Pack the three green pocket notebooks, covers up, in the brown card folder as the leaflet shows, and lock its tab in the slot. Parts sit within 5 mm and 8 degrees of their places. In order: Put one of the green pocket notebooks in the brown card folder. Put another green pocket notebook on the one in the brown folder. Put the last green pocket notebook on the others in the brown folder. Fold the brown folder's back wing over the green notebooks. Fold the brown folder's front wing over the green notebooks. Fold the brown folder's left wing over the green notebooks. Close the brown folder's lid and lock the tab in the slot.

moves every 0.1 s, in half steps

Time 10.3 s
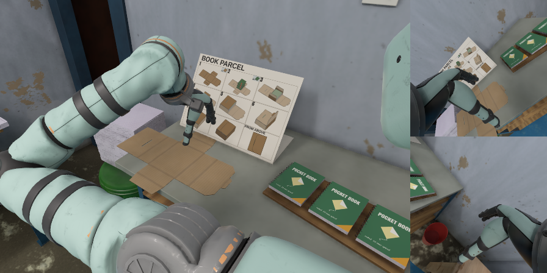C535 R660587293500600500554500584081t513490603i518589604m503589605e659543200 L498582373500600500446500416081t513510603i518411604m503411605e426574328

R500498498 L500498498
B500502500
L498496498 B500509500
B500518500
B501527499
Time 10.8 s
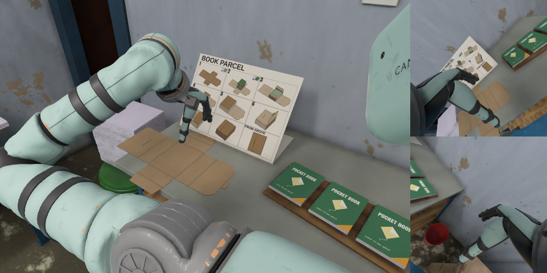C535 R658588295499600500555500584081t513490603i518589604m503589605e656543202 L496581374499600500446500416081t513510603i518411604m503411605e423574330

B501535499
B501542500
B501549500
B502555499
B502560499
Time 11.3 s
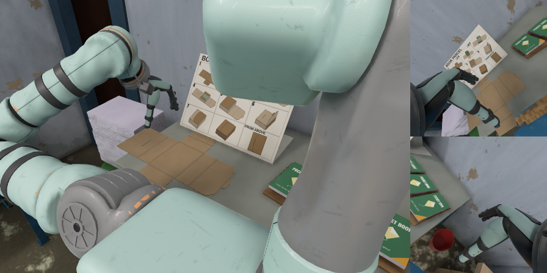C535 R634588310500600500555500584081t513490603i518589604m503589605e636543216 L473581391500600500445500416081t513510603i518411604m503411605e403574344

R496496500 B502564499
B501567499
B501569499
B502569499
B502568499
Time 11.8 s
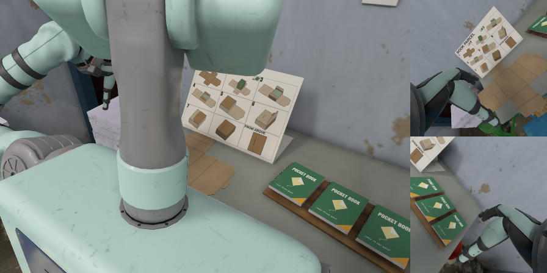C535 R603587332500600500555500583081t513490603i518589604m503589605e605543236 L442582413500600500445500417081t513510603i518411604m503411605e373574366

B502566499
B502563499
L502496496 B501558499
B501553499
B501547499
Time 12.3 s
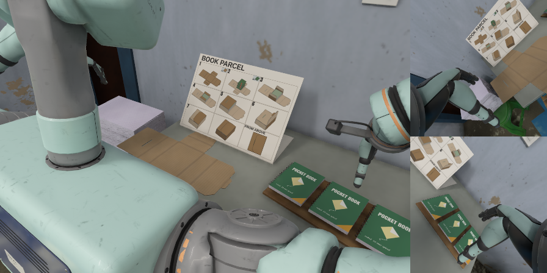C535 R576587350500600500555500583081t513490603i518589604m503589605e577543255 L416582431500600500445500417081t513510603i518411604m503411605e346574385

B501540499
B501533499
B501525500
B501515500
B500506500
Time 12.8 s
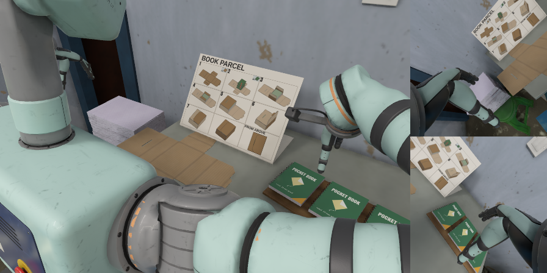C535 R565587358500600500556500583081t513490603i518589604m503589605e564543264 L404582440500600500444500417081t513510603i518411604m503411605e333573395

hold
hold
hold
hold
hold
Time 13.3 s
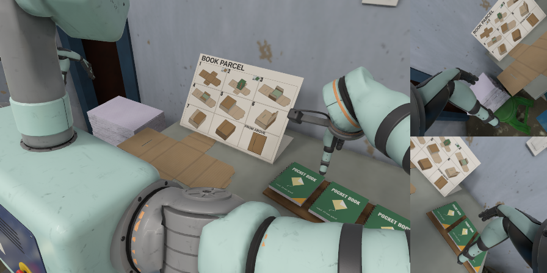C535 R565588357500600500556500583081t513490603i518589604m503589605e564543264 L405582439500600500444500417081t513510603i518411604m503411605e332574395

hold
hold
hold
Rt500499500i500501500
Rt500495498i500506497m500503498
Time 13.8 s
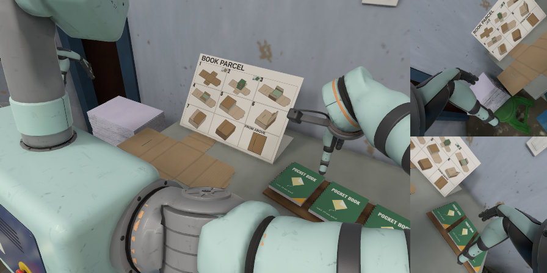C535 R565588357500600500556500583081t513489603i518589604m503590605e564543264 L405582439500600500445500417081t513510603i518411604m503411605e332574395

Rt498488493i500514492m500511494
Rt500483489i500517489m500514491
Rt500484488i500517488m500515490
Ri500513490m500512491
Rt500495495i500509492m500508494
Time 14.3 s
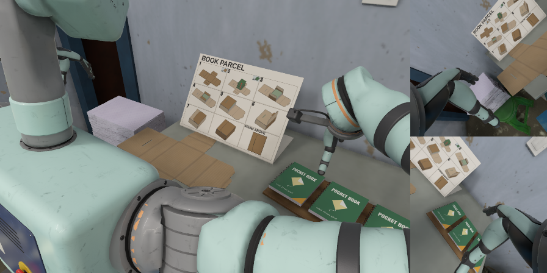C535 R565588357500600500556500583081t512470591i518607595m503608593e564543264 L405582439500600500444500417081t513510603i518411604m503411605e332574395

Ri500507493
Ri500505494m500502498
Rt501499499i500504495
Ri501503496
Ri501502497
Ri501502497
Ri500502497
Ri500502496
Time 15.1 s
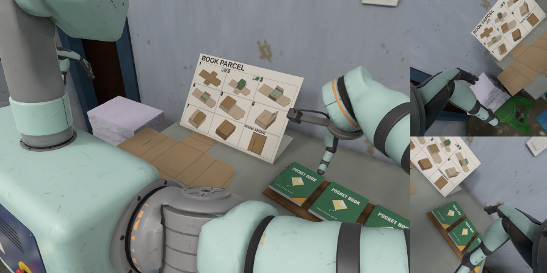C535 R565588357500600500556500583081t513469589i518610592m503611591e564543264 L405582439500600500444500417081t513510603i518411604m503411605e332574395

R498498500
R492500504502498504500
R481504513506496512500i500499499
R467506525507494522500
R453508534511492532500
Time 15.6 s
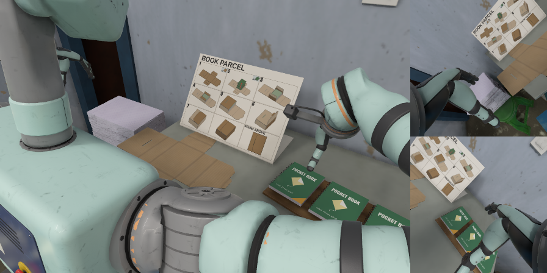C535 R561589361491600503553503585081t513469589i518610589m503611591e566545266 L405582439500600500445500417081t513510603i518411604m503411605e332574395

R440506544514490541500
R428500551516488551500e523524535
R416492559520490561500e522524541
R407482564521492569500e524530547
R403468570521496579500e524532557
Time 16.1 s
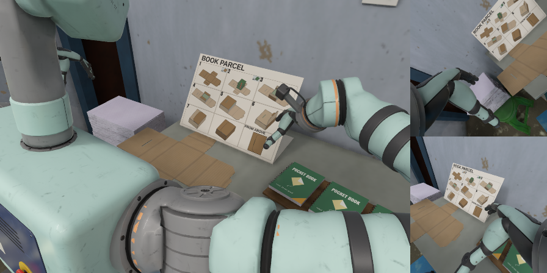C535 R536587379437576516539514591081t513469589i518610589m503611591e572552277 L405582439500600500445500417081t513510603i518411604m503411605e332574395

R405454574519502589500e521536569
R415444579514506595500e521540571
R429438585510514600500e515542581
R444440592502522602500e509544588
R464448599494528602500e502542590
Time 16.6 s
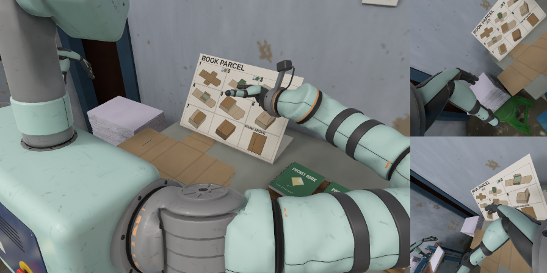C535 R516569404405497530527538589081t513469589i518610589m503611591e577562298 L405582439500600500445500417081t513510603i518411604m503411605e332574395

R480464601486534600500
R494488602476540589500e486534592
R498512598469544579500e480524589
R498546592457546568500e474520589
R491576582448548558500e466516591
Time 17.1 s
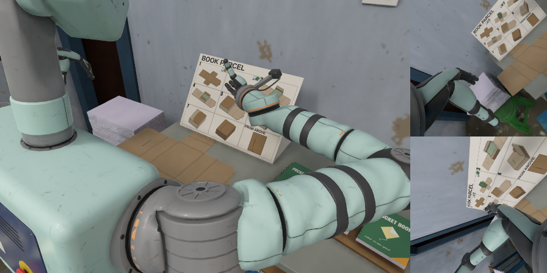C535 R515572432447452570514576563081t513469589i518610589m503611591e573570323 L405582439500600500445500417081t513510603i518411604m503411605e332574395

R481604567438548548500e460512591
R472624549428548551500e452512588
R469626533421552575500e447518584
R469604523428560599500e447522570
R471578515442564608500e452524556
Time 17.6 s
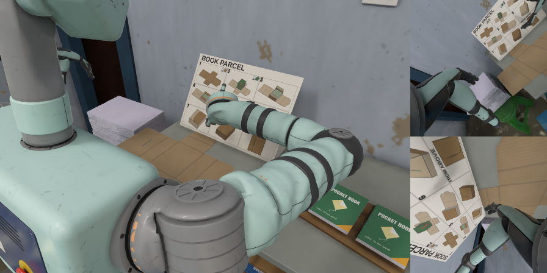C535 R510605445511496599462592508081t513469589i518610589m503611591e561576345 L405582439500600500445500417081t513510603i518411604m503411605e332574395

R472560507452566604500e458524542
R464554501456566598500e461524536
R458548496458564590500e463522533
R454542490459560582500e463522529
R450534488459556574500e465522523
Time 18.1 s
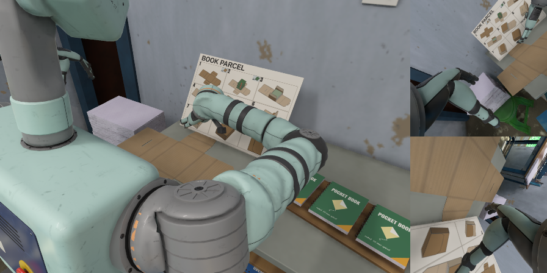C535 R500621444541559569410536523081t513469589i518610589m503611591e550583354 L405582439500600500445500417081t513510603i518411604m503411605e332574395

R449528486461552567500e467520521
R451522484464548559500
R455516486466542551500
R461512486470536543500
R466508489477530535500
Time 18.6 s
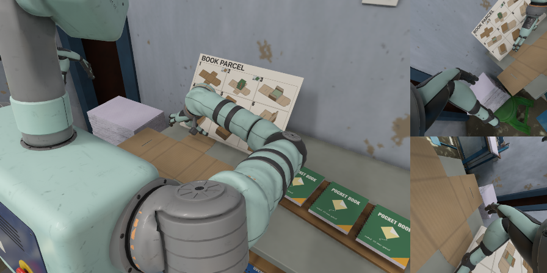C535 R487628440523593530416503555081t513469589i518610589m503611591e543587359 L405582439500600500445500417081t513510603i518411604m503411605e332574395

R472502491481522525500
R480500491487514518500
R490500494494508510500
R498498496
hold
R500496498500500500500
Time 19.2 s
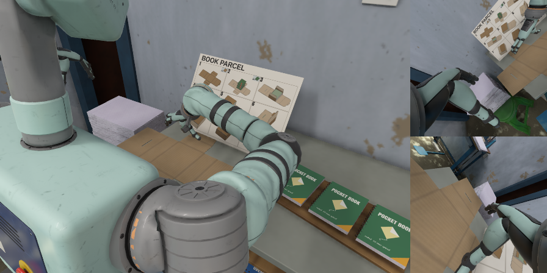C535 R483629439515597520422499563081t513469589i518610589m503611591e540589360 L405582439500600500445500417081t513510603i518411604m503411605e332574395

hold
R502500498t500501500
R510520510t500501501i500500501m500499501
R519542527m500500501
R523552535t500502503i500498502m500499501
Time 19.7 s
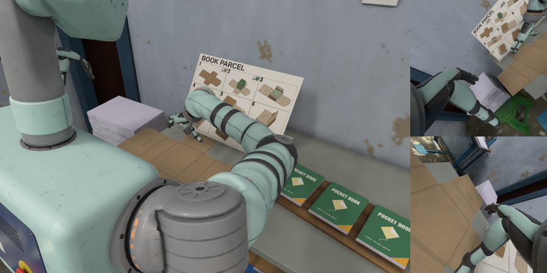C535 R485634442514597519422499563081t513469589i518610590m503610591e538591360 L405582439500600500445500417081t513510603i518411604m503411605e332574395

R525554535t500501501m500499501
R525554535502500500500
R523554533
R513544519
R504532504
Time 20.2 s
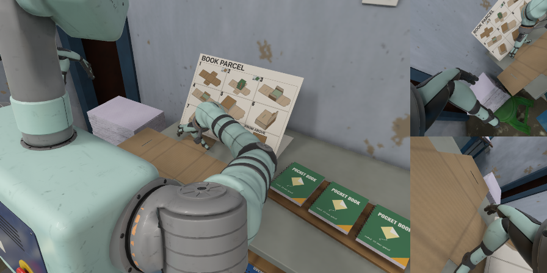C535 R490649451514597519422499563081t513470590i518608591m503609592e529597362 L405582439500600500445500417081t513510603i518411604m503411605e332574395

R500520498
R500510496
R496502490
R491498484
R481496471
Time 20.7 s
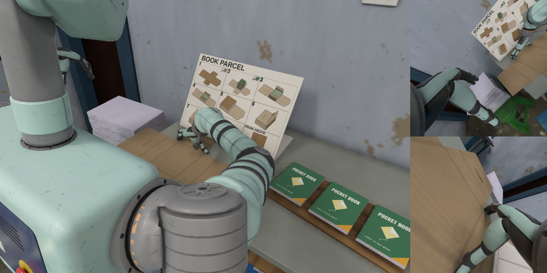C535 R489653450514597520422499563081t513470590i518608591m503609592e529599361 L405582439500600500444500417081t513510603i518411604m503411605e332574395

R472496457
R466498449
R464498449
R466498449
R468498451
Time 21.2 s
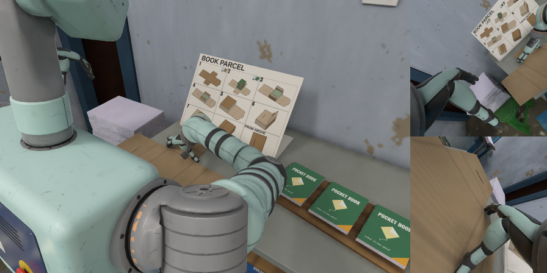C535 R481653439515597520422499563081t513470590i518608591m503609592e535603356 L405582439500600500444500417081t513510603i518411604m503411605e332574395

R475498463
R483498475
hold
hold
R500496498
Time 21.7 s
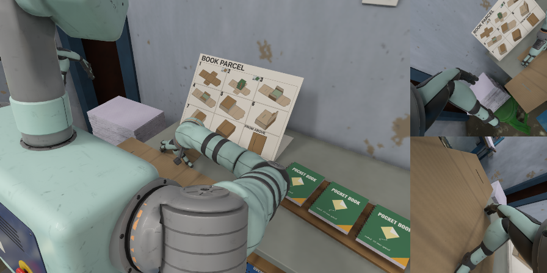C535 R476653432514597519422499563081t513470590i518608591m503609592e536604355 L405582439500600500444500417081t513510603i518411604m503411605e332574395

hold
hold
Ri501500500
R500496496
R500494494
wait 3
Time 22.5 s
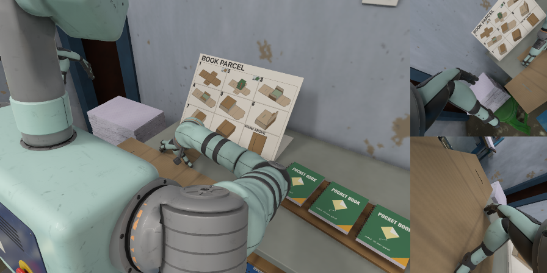C535 R476652432514597519422499563081t513471590i518608591m503609592e537604355 L405582439500600500445500417081t513510603i518411604m503411605e332574395

R498468494i499500500
R498438488500502500500
R505424474
R516424461500502502500i500499500
R544448450498502504500m500499500
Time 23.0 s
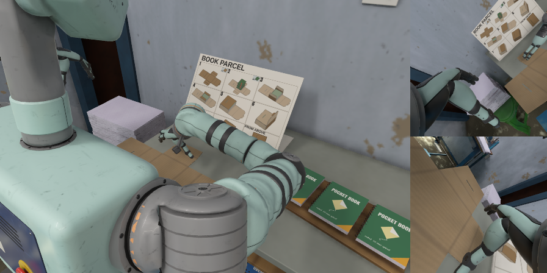C535 R478636426514597520423498564081t513471590i518608591m503609592e543598354 L405582439500600500444500417081t513510603i518411604m503411605e332574395

R572474445496502504500
R586488443494504504500t500500501i500500501m500499501
R588494441494504504500t500501501i500500501m500499501
R586494441496502504500t500503503
R586494443496502504500t500501501i500499501m500499501
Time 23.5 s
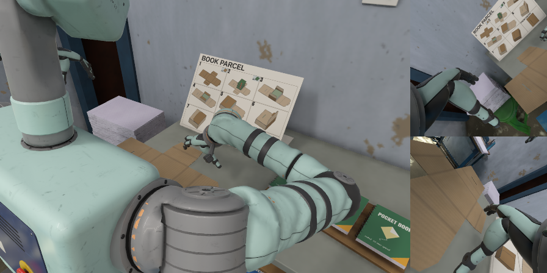C535 R499634412511598517425497566081t513471591i518608592m503608593e561595336 L405582439500600500444500417081t513510603i518411604m503411605e332574395

R588494443494504502500
R588494441494504504500i500499501
R586494441494504504500
R586494443496504504500
R588494443496502504500
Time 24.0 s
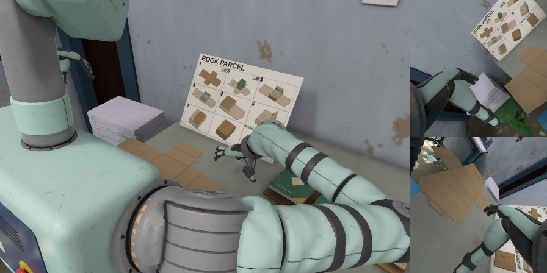C535 R525633395508599512427497569081t513472592i518606593m503607594e573588313 L405582439500600500444500417081t513510603i518411604m503411605e332574395

R588496441496502504500i500499500
R588494441496504504500t500501501m500499501
R588494445494504504500i500499501m501500500
R592494460494504502500t500503502i500497502m500499501
R595494480496504502500t500501501i500500501
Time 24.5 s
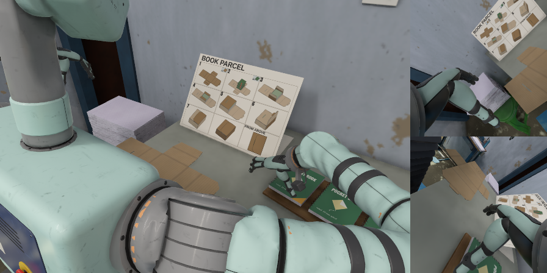C535 R549631381505600508429498571081t513473593i517604594m504607594e576580293 L405582439500600500444500417081t513510603i518411604m503411605e332574395

R591494516
R582496547i500501499
R571494569t500499499
R561494570
R534494543
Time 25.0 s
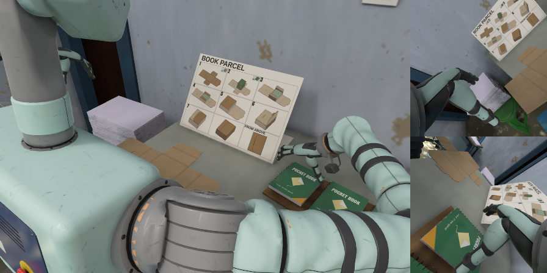C535 R569631395504600507430497571081t513473593i518605594m503606595e575583304 L405582440500600500444500417081t513510603i518411604m503411605e332574395

R509496514
hold
hold
R498534500500498500500
R498568500
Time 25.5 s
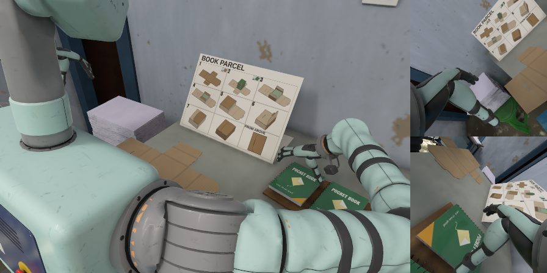C535 R569636396504600507429498571081t513473593i518605594m503606595e575585307 L405582439500600500445500417081t513510603i518411604m503411605e332574395

R500558500500498500500
R500532498
R498516498
R498508498
R496502502
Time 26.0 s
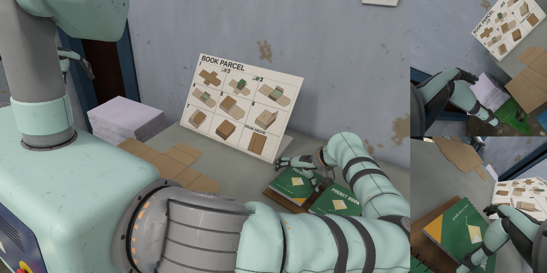C535 R569644396504600508429498570081t513473593i518605594m503606595e573591308 L405582439500600500445500417081t513510603i518411604m503411605e332574395

R492500506
R492500506
R494500502
R496498500
Rt499501501
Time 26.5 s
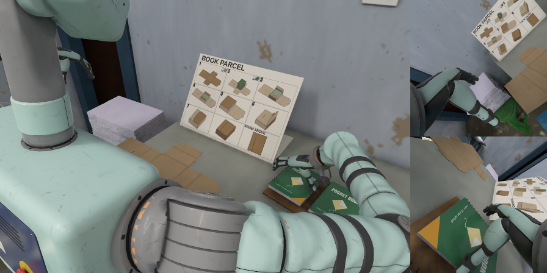C535 R568644398504600507429498570081t513472592i518605594m503606595e573591309 L405582439500600500444500417081t513510603i518411604m503411605e332574395

R504498494
R508498490
R506496492
hold
hold
R500498498t500503502i500498502m500497502
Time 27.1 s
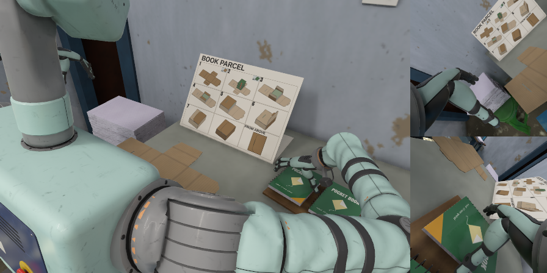C535 R569644397504600508429498570081t512473593i518605594m503606595e573591308 L405582439500600500445500417081t513510603i518411604m503411605e332574395

Rt501505504i500496504m500495504
Rt500505503i500495504m500495504
Ri500494504m500495503
Rt500498498i500492505m500494504
Rt500497498i500495503
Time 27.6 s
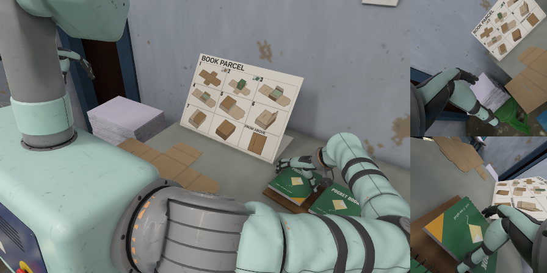C535 R569644397504600508429498570081t512477596i517600598m503600599e573591308 L405582439500600500444500417081t513510603i518411604m503411605e332574395

Rt500499499i500498501m500500499
Rt500505503i500495501m500499499
Rt500512506i500491503m500497500
Rt501515507i500488504m500495501
hold
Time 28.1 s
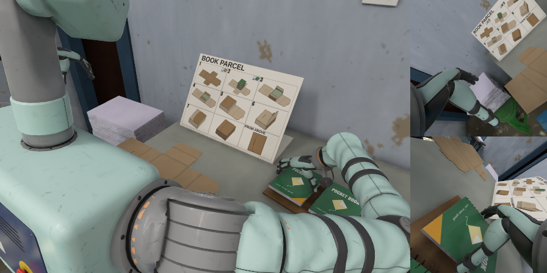C535 R569644396505600507429498570081t513478597i518597599m503597600e573591308 L405582439500600500444500417081t513510603i518411604m503411605e332574395

Rt500514506i500486505m500494502
R498494498
R498486496
R494458490
R485434479e513458476
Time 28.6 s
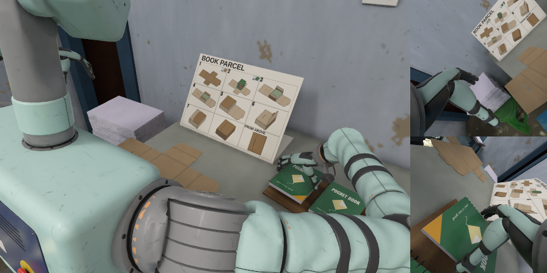C535 R568638395505600508429498570081t513479598i518597600m504597600e574589307 L405582439500600500444500417081t513510603i518411604m503411605e332574395

R462450452
R441480428
R425498427t499512504i499485505m500493502
R412502445
R403504476500498502500
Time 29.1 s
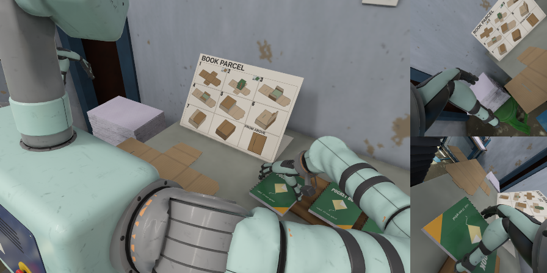C535 R549635380505600508429498570081t514479598i518597600m503598601e576581291 L405582439500600500445500417081t513510603i518411604m503411605e332574395

R398502506500496502500
R397500526500494502500t498510504i500484505
R399500534500494500500
R399500536500494500500
R399498536
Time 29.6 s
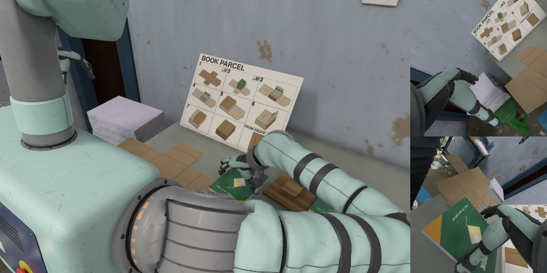C535 R521636389505600508426499567081t512479598i518597600m504597601e574588306 L405582439500600500445500417081t513510603i518411604m503411605e332574395

R401498536500496502500
R400498538502496502500
R400498538502496500500
R403498536502496500500
R403500536502496500500t499509503i499484505
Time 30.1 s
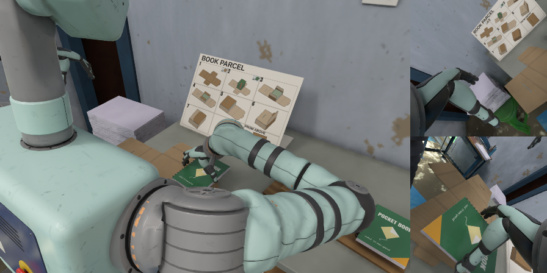C535 R494637400504600508423498564081t512479598i518597600m504597601e565595330 L405582439500600500445500417081t513510603i518411604m503411605e332574395

R401500536502496500500
R401498536500494500500
R402498538
R402500538502496502500t500515505i500487504m500493502
R409500532502496502500t501516504i500492503m500492503
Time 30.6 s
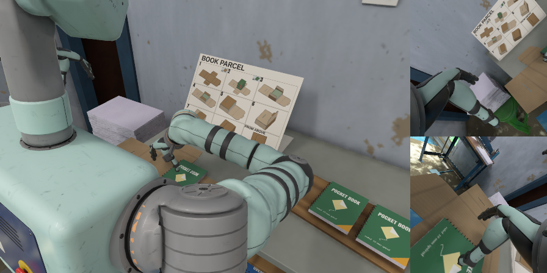C535 R467638412504600507421499561081t512490602i517582605m504590603e546597352 L405582439500600500445500417081t513510603i518411604m503411605e332574395

R506496496500500500500t501495499i501501501m500503501
Rt501494499i500494500m500501502
Rt500494500i500498499m500496501
R504498496m500496501
Rt500503502i500496500m500496501
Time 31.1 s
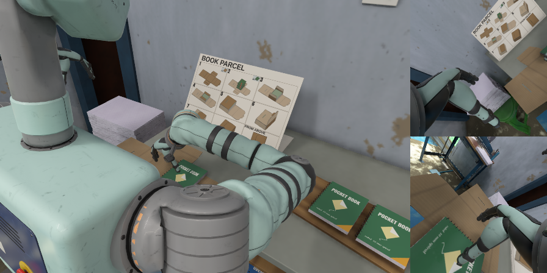C535 R470638410504600507421499561081t513488603i517577605m504586605e547597351 L405582439500600500444500417081t513510603i518411604m503411605e332574395

Rt500505502i500495500m500495500
Rt500505502i500495500
Rt500505501i500495500
Rt500505501i500495500m500495500
Rt500504500i500495500m500495500
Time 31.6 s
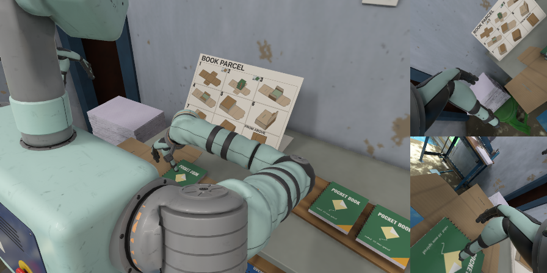C535 R470638410504600507421499561067t513495605i517569605m504580605e547597351 L405582439500600500444500417081t513510603i518411604m503411605e332574395

Rt500504500i500495500m500495500
Rt500502499i500495500m500495500
Rt500504500i500495500m500495500
Rt500504500i500495500m500495500
Rt500505500i500495500m500495500
